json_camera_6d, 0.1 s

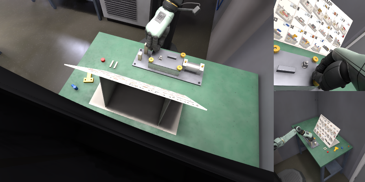R 96 -223 649, -1 43 90, -74 61 -29, 0, tips 35 60 142, 30 66 149, 9 69 150, -14 51 68. Base. Camera 1405, -1 -40 -92
{"arm": {"position": [0.096, -0.223, 0.649], "rotation": [0.677, 0.667, -0.312, -0.736, 0.610, -0.293], "gripper": 0.000, "thumb": [0.035, 0.060, 0.142], "index": [0.030, 0.066, 0.149], "middle": [0.009, 0.069, 0.150], "ring": [-0.014, 0.051, 0.068]}, "base": [0.000, 0.000, 0.000]}

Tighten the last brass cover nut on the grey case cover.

{"arm": {"position": [0.098, -0.230, 0.648], "rotation": [0.677, 0.670, -0.303, -0.736, 0.615, -0.284], "gripper": 0.000, "thumb": [0.025, 0.046, 0.147], "index": [0.030, 0.068, 0.149], "middle": [0.008, 0.068, 0.149], "ring": [-0.014, 0.049, 0.075]}, "base": [0.000, 0.000, 0.000]}
